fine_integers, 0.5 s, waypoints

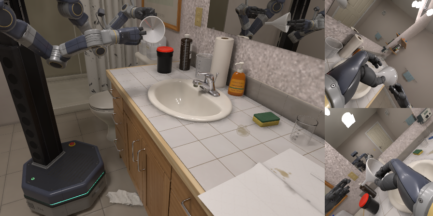R 518 145 1130, 5 99 -9, 99 -4 14, 0, tips 15 40 124, 23 51 126, 6 52 125, -10 43 56, -22 42 51. L 477 316 1187, 37 -93 -4, -93 -37 -2, 34, tips 15 -22 124, 24 -71 126, 6 -71 125, -10 -41 66, -21 -39 59. Camera 967 -859 1324, -27 83 -49, 94 33 3
51816,14485,113001,-12455,-13574,-13009,0,1504,3957,12357,2268,5144,12556,591,5171,12478,-1011,4270,5615,-2207,4155,5065,47656,31618,118743,15123,-10457,14750,3406,1499,-2226,12444,2355,-7147,12555,650,-7116,12537,-983,-4071,6585,-2121,-3950,5880

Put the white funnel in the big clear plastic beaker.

53522,15237,112216,-11079,-17709,-12543,0,1648,6509,11174,2062,3870,11985,516,4119,11904,-1059,4225,5585,-2175,4154,5056,47677,30485,119598,16923,-14076,13772,3400,1514,-2177,12439,2353,-7158,12557,653,-7109,12540,-987,-3996,6574,-2079,-3957,5898
